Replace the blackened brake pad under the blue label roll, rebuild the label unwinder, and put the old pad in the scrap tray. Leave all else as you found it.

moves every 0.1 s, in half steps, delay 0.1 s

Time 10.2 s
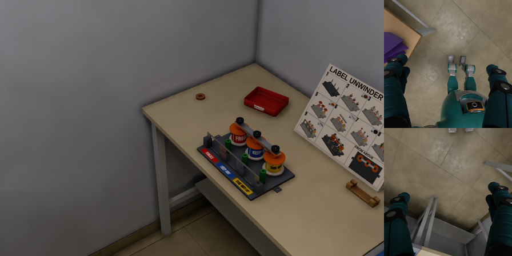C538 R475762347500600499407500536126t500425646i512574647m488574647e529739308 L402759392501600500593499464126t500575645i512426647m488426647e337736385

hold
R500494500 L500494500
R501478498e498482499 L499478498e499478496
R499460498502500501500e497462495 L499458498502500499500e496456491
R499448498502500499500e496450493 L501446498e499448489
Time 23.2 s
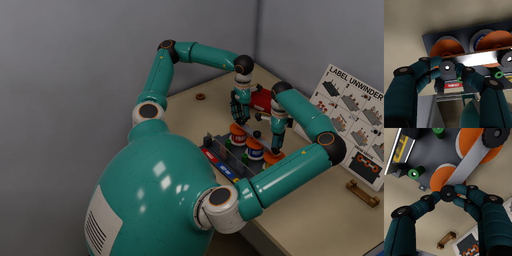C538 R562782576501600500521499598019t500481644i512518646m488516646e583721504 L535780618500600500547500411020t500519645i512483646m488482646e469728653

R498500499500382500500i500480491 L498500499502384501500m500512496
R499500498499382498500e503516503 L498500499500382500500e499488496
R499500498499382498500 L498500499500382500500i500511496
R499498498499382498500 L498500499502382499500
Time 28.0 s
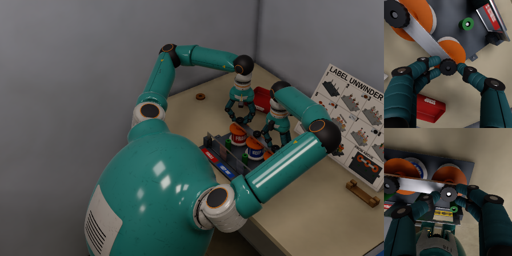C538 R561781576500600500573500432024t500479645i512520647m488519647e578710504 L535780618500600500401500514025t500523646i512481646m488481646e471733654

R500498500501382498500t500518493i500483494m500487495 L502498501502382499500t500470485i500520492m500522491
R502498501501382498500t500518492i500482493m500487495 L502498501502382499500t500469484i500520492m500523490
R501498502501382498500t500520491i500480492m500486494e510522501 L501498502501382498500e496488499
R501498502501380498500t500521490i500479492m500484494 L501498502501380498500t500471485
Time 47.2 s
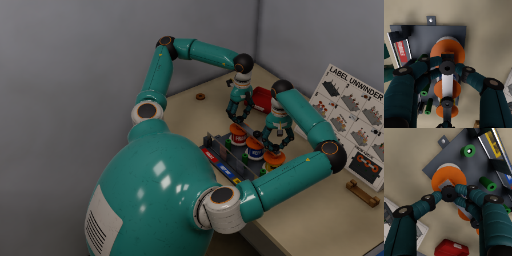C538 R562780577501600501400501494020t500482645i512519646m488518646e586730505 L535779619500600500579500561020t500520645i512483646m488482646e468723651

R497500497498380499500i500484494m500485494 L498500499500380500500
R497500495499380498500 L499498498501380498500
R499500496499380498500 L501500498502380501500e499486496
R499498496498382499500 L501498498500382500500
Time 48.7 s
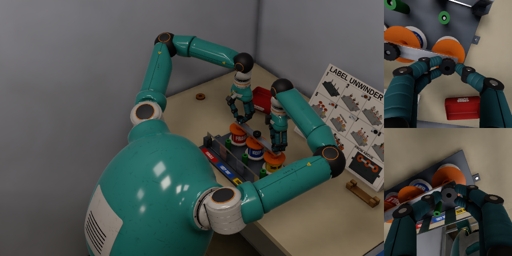C538 R561779577500600501518501402020t500481645i512518646m488517646e586735507 L535778618500600500430500571020t500520645i512483646m488482646e468719650

R504484495500508500500 L502484499500514500500
R506468493500518500500 L499468502500530500500
R516462494500530500500 L495464509500552500500e488488499
R526472497500538500500 L488472522500572500500
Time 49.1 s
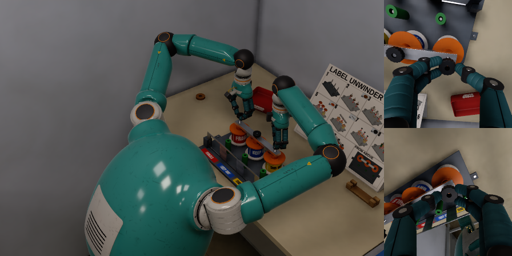C538 R562775576500600501510501400020t500482645i512519646m488518646e586733506 L535773618500600500442500581020t500520645i512483646m488482646e467719650

R547494496498548499500 L482486535500584500500
R566520493498556501500 L478506542499588502500
R577540492500556500500 L472522550499590502500
R579554491500552500500e513522475 L468536556500592500500
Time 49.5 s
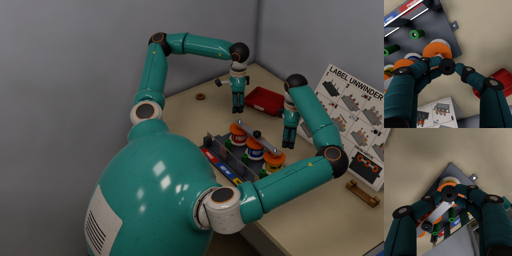C538 R574775575500600500473500404020t500482645i512519646m488518646e587732503 L531772626500600500501500600020t500520645i512483646m488482646e462720651

R575564492500552500500e512526480 L465548559500592500500
R566572493500552500500e510534486 L467556559500592500500
R555582495501554498500e509540490 L471562554500592500500
R542586497501554498500e507542491 L473566544500592500500
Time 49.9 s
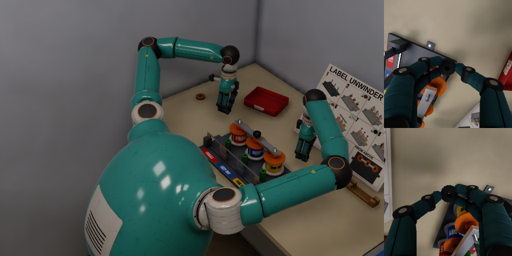C538 R589790574500600500438500422020t500482645i512519646m488518646e589739499 L523783639500600500564500577020t500520645i512483646m488482646e452725654

R526576497500546500500e504536493 L478570533499592502500
R511560499502536501500e503528497 L485570525500590500500
R504544499501520498500 L491566516500582500500
R500528500500506500500t500516494i500488496m500489497 L494556507500566500500
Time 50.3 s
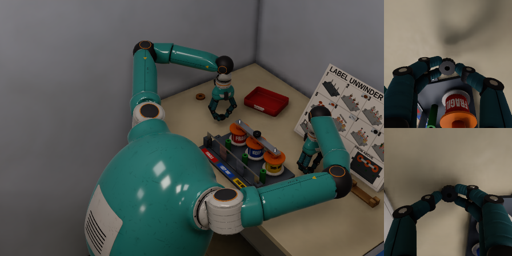C538 R594806573500600500416500445020t500482645i512519646m488518646e591746498 L519798646500600500598500521020t500519645i512483646m488482646e447730655

R500514500t500505498i500496499m500496499 L498542501500540500500
R500504500t500499500i500501500m500501500 L500528500t500487495i500508497m500512495
Rt500498500i500502500m500502500 L500512500498502499500t500496499i500503499m500504499
Rt500497500i500503500m500503500 L500504500t500501500i500499500m500499500
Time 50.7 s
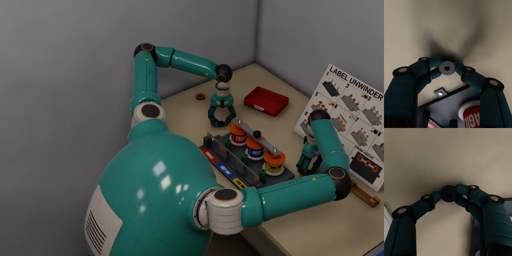C538 R594808573500600500416500446023t500480645i512520646m488519646e591748498 L519806647499600500600501496020t500520645i512482646m488482646e447732655

Rt500496500i500504500m500504500 L500500500500500500500t500502500i500498500m500498500
Rt500493500i500506500m500506500 Lt500503500i500497500m500497500
Ri500504500 Lt500504500i500496500m500496500
Lt500506500i500493500m500493500
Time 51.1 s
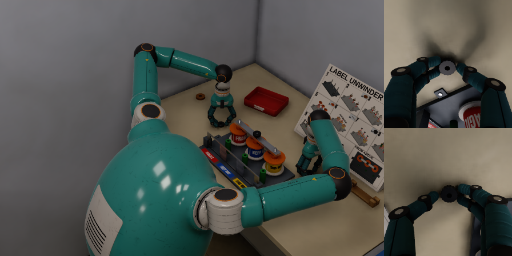C538 R594808573500600500416500446033t500474645i512525646m488524646e591748498 L519806647499600500600501496026t500523645i512480646m488479647e447733655

Ri500501500 Lt500504500
hold
R500496500m500501500 L500496500500504500500t500501500i500498501m500499500
R500476500 L500474500500528500500
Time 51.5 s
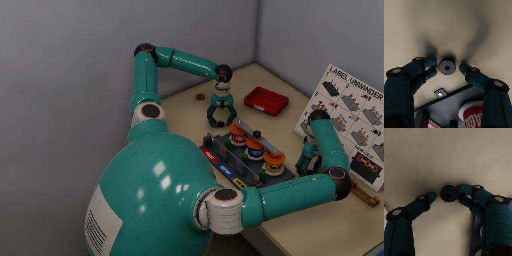C538 R594808573500600500416500446037t500472645i512527647m488526646e591748498 L519806647499600500600501496037t500528646i512474646m488473647e447733655

R500448500 L502448501500556500500e491480495
R498422499 L502430499500578500500
R498406499 L504424495500590500500
R500400500 L508428488498596499500
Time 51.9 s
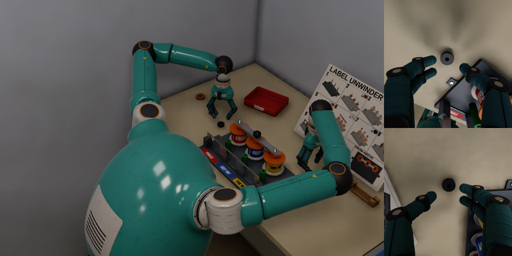C538 R594795573500600500416500446038t500472645i512527647m488527646e590743498 L519794646500600500588500453038t500528646i512473647m488473647e446730654

R500404500e490448506 L514436481498596501500
R500424500 L518444472499596502500
R501448498500500500500 L522452465500596500500t500499500i500501500m500501500
R500474500 L527460456500596500500e540488497
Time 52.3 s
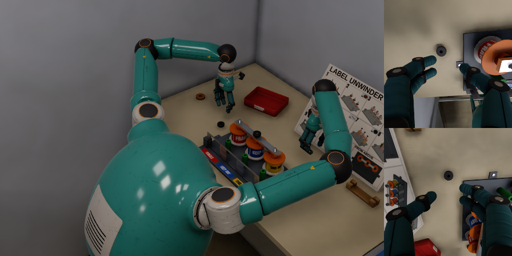C538 R594777573500600500416500446038t500472645i512527647m488527646e589733499 L522781641500600500534500406038t500528646i512473647m488473647e448727654

L533468449499596502500e545484496
L537476440498596501500
R500500500 L539484434498596501500
L542488429498596499500
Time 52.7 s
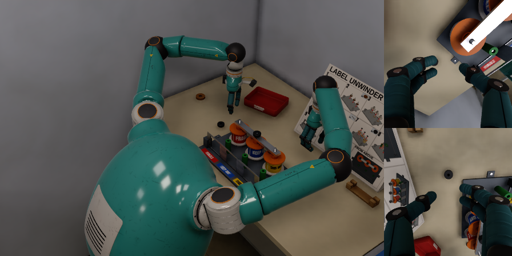C538 R594775573500600500416500446038t500472645i512527647m488527646e588732499 L530774629500600500464500407036t500527646i512474647m488474647e458725653

L543490427498596499500
L544492425500596500500e571498484
L545492425500596500500e574498479
L545492425498596499500e576498473
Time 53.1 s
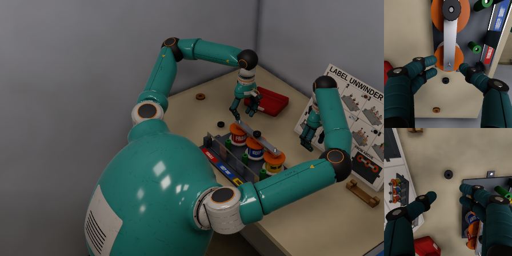C538 R594775573500600500416500446038t500472645i512527647m488527646e588732499 L539772613500600501411500454036t500527646i512474647m488474647e473725651

L542492429498594499500
L535494439500578500500
L527494456500558500500
L515496475500532500500
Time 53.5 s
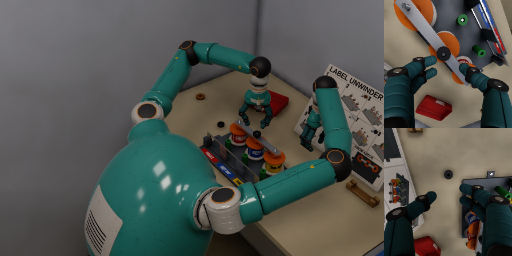C538 R594775573500600500416500446038t500472645i512527647m488527646e588732499 L547771599500600500401499516036t500527646i512474647m488474647e489725645

L504500493498512499500
L500500500
hold
hold
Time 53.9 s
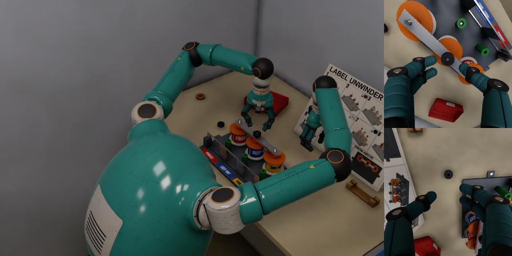C538 R594775573500600500416500446038t500472645i512527647m488527646e588732499 L549770597500600500403500526036t500527646i512474647m488474647e492726643

hold
L501520502500520500500
L501540504502536501500t500496500i500505500m500504500
L501546502500528500500t500495500i500506500m500505500
L500538500t500495500m500505500
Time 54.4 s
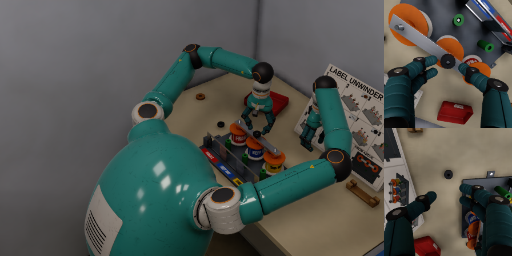C538 R594775573500600500416500446038t500472645i512527647m488527646e588732499 L549776598500600500409500541032t500525645i512476647m488476647e492728644

L498524499t500495500i500506500m500505500
L500508500t500496499i500503499m500503499
Lt500484494i500512496m500511496
Lt500474488i500519492m500518493
L502500501500492500500t500473486i500520491m500519492e499488498
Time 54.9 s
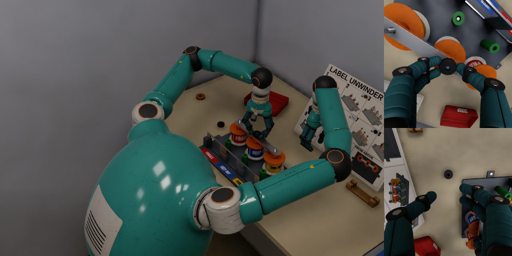C538 R594775573500600500416500446038t500472645i512527647m488527646e588732499 L549780598500600500409500542023t500521645i512482646m488481646e492731645

L502498501501452498500t500472486i500520491m500519492
L502498501502408499500t500473487i500520492
R500502500 L502498501501386498500t500472487m500520492
L504498501501382498500t500472486i500521491e499484498
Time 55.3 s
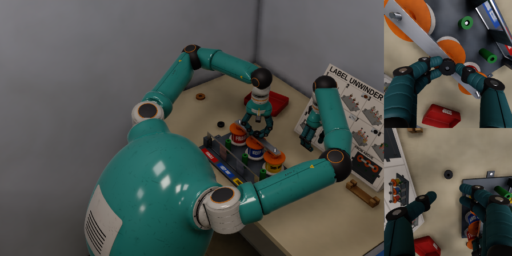C538 R594775573500600500416500446038t500472645i512527647m488527646e588732499 L548780597500600500400500510019t500520644i512483646m488482645e492729645

L501498502500382500500
L501498502500380500500
L501498502501380498500e495482496
L501498502502380499500t500473487i500520492
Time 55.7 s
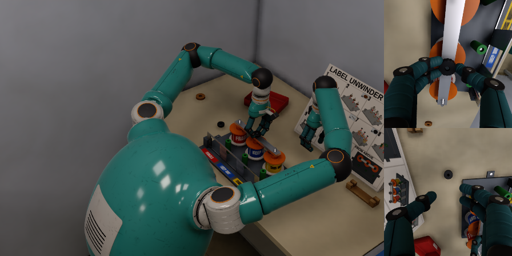C538 R594775573500600500416500446038t500472645i512527647m488527646e588731499 L549780597500600500428500430019t500519644i512483646m488482645e491727644

L501498502502382501500
L499498504500382500500e495480495
L499498504501382498500
L499498502501382498500
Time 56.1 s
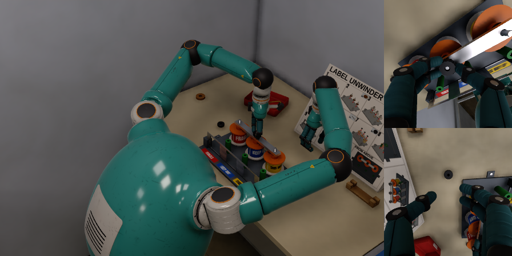C538 R594775573500600500416500446038t500472645i512527647m488527646e588732499 L549780597500600500508500400019t500520644i512484646m488483645e491723643

L499498502502384499500e498480493
L498498501502384501500
L498498501500382500500
L498498501501382498500t500474488i500519493m500519493e493482496
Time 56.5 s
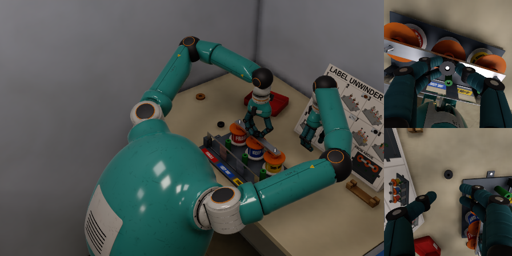C538 R594774573500600500416500446038t500472645i512527647m488527646e588732499 L549780597500600501581500442019t500520644i512483646m488482645e490719642

L498498501501384498500
L498498501500384500500
L498498499500384500500e496478491
L498498499502384501500t500476489i500517493m500518493
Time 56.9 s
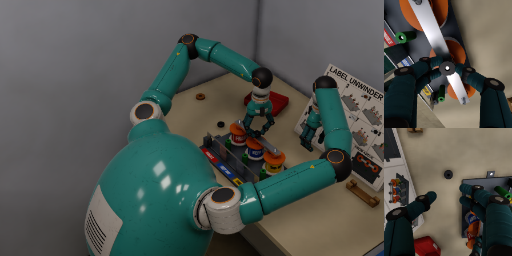C538 R594775573500600500416500446038t500472645i512527647m488527646e588732499 L549780598500600500597500526019t500520644i512484646m488482646e489716641

L498498499502382499500
L500498500501384498500t500477490m500517493
L500498500501384498500i500516493e494476490
L500498500501384498500t500483493i500513495m500513495
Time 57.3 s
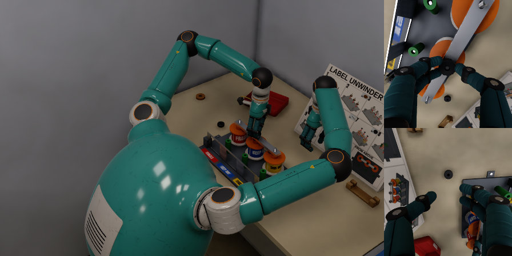C538 R594775573500600500416500446038t500472645i512527647m488527646e588732499 L549780598500600500543500590020t500519644i512483646m488482646e488712639

L500498500501382498500t500494498i500505499m500505499
L500498500500390500500t500501500i500499500m500499500
L501500502502432501500t500502500i500498500m500498500
L501500502502476501500t500503500i500497500m500497500
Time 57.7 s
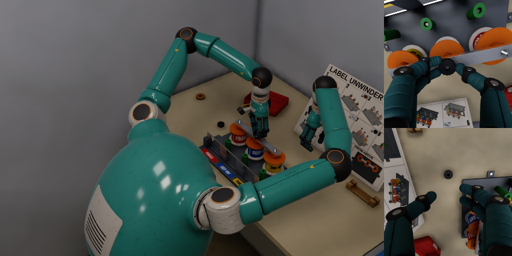C538 R594775573500600500416500446038t500472645i512527647m488527646e588732499 L549780597500600500460500592022t500521645i512482647m488481646e487708637

Lt500504500i500497500m500496500
Lt500503500
Lt500501500
hold
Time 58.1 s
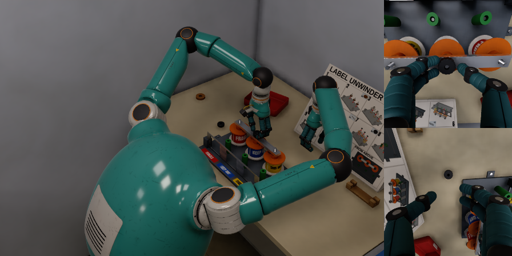C538 R594775573500600500416500446038t500472645i512527647m488527646e588732499 L549779598500600501450499587030t500525645i512478647m488477646e488707637

L501500498498526499500i500497500m500499500e498498499
L501500498498572499500t500501500m500499500
L500500500500604500500m500499500
L500502500499614502500m500499500
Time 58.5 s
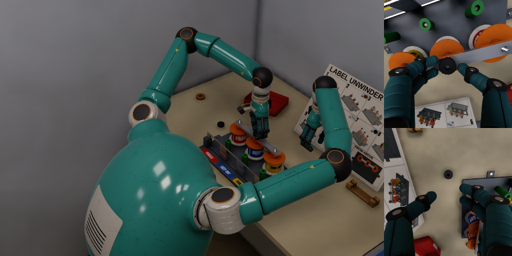C538 R594775573500600500416500446038t500472645i512527647m488527646e588732499 L549779597500600500483500599032t500525645i512476647m488476646e487708637

L500500500499616502500
L501500498500618500500t500501500e502514507
L501500498500616500500
L500500500499616502500
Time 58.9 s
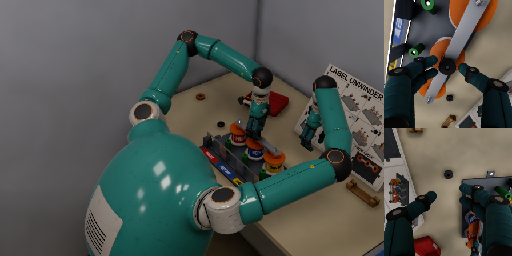C538 R594775573500600500416500446038t500472645i512527647m488527646e588732499 L549779598500600500565499576034t500526645i512475647m488475646e488712640

L500500500499616502500
L500500500500616500500e503514505
L500500500500616500500
L500500500499616502500
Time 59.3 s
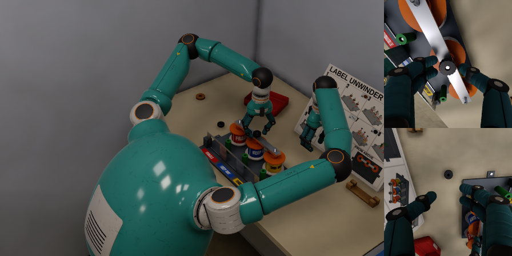C538 R594775573500600500416500446038t500472645i512527647m488527646e588732499 L549780598500600501600500500034t500527645i512475647m488475646e489716641

L500500500499616502500
L501500498500616500500e503514505
L500500500499616502500
L500500500499616502500
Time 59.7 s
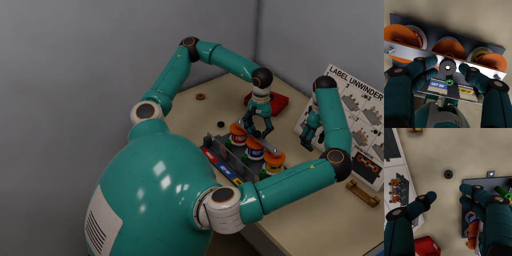C538 R594774573500600500416500446038t500472645i512527647m488527646e588732499 L549779597500600501565500424034t500527645i512475647m488475646e490720642

L500502500498616501500e503514503
L500500500498616499500
L500500500500616500500
L500500500500616500500
